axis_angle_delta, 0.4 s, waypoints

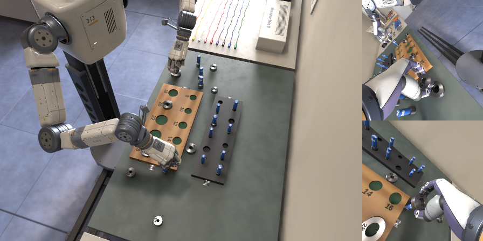R 599 -213 114, 0 -1 -100, 92 39 0, 46, tips 15 16 124, 24 76 126, 6 76 125, -10 41 57, -22 41 52. L 308 217 75, 0 0 -100, -25 97 0, 38, tips 15 -20 124, 24 -73 125, 6 -72 125, -10 -41 58, -22 -41 52. Camera 921 -539 1009, -35 46 -82, 80 61 0

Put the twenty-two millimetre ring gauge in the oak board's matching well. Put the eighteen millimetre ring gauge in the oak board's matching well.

right position: -7.6 7.7 0.0; rotation: 0.05 0.03 1.00 11.7; gripper: 3.1; thumb: 0.1 2.1 -0.4; index: -0.1 -1.2 -0.2; middle: 0.0 -1.0 -0.2; ring: -0.1 0.1 -0.1; little: 0.0 0.1 -0.1
left position: 5.4 -8.4 -0.8; rotation: -0.02 -0.01 1.00 15.2; gripper: 2.3; thumb: 0.2 -2.0 -0.4; index: -0.1 1.1 -0.2; middle: 0.0 0.9 -0.3; ring: -0.1 -0.3 -0.2; little: 0.0 -0.1 -0.1
